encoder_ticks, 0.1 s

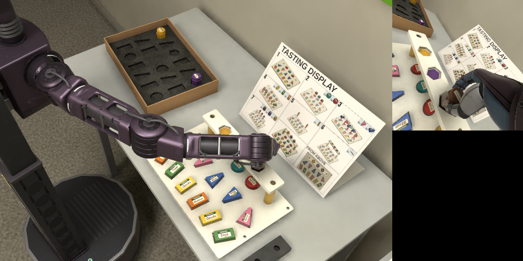R joints 103 83 -110 41 131 -71 -70, 390 -623 153, 0 0 -100, 94 34 0, 31, tips 14 16 104, 21 59 106, 6 60 105, -9 35 47, -18 35 43. Torso joints 697. Base. Camera -201 -980 1119, 43 45 -78, 72 -69 0
3222,2997,792,2513,3536,1238,1254,31,14,16,104,21,59,106,6,60,105,-9,35,47,-18,35,43,697,0,0,2048

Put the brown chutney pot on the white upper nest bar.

3192,2994,789,2511,3567,1263,1253,16,15,35,100,19,49,103,5,52,103,-9,35,47,-18,35,43,697,0,0,2048
